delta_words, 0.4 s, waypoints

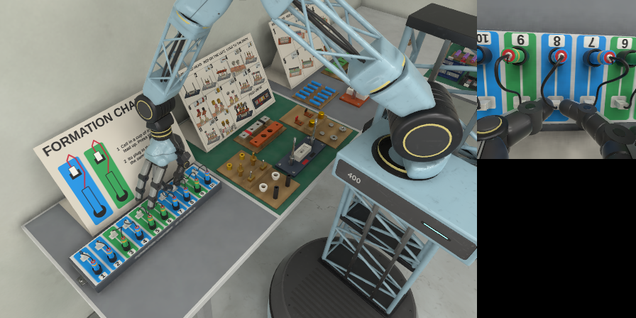R -202 853 755, 7 98 -16, -67 -7 -74, 6, tips 0 -16 175, 30 107 170, 0 13 177, -30 107 170. Base. Camera 915, 0 70 71, 100 -1 0

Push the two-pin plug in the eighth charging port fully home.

R down 7 near 1 close 6t500514493i500492505m500476489r500492505 B500500500
